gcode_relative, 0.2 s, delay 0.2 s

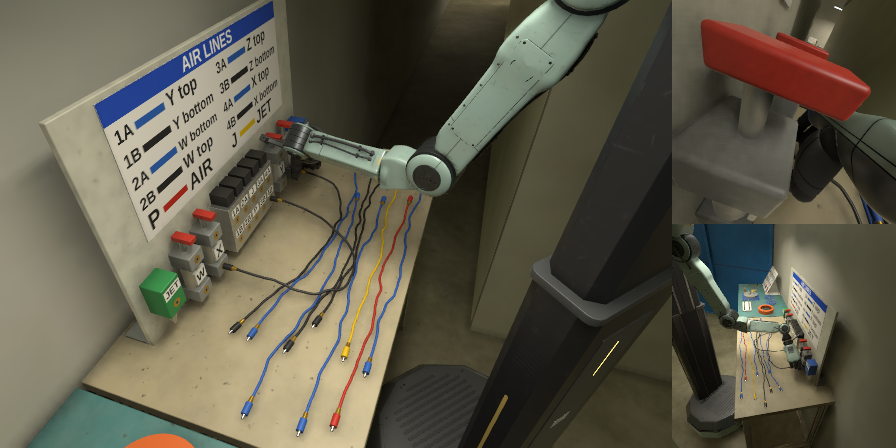R 674 186 37, 28 11 -95, 62 -78 9, 0, tips 22 43 128, 25 68 130, 8 54 76, -14 52 67. Base. Camera -316 602 762, 66 -36 -66, -48 -88 0

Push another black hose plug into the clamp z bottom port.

G91 G1 X0.2 Y0.6 Z-0.2 A0.3 B-0.1 C-0.3 S0.0
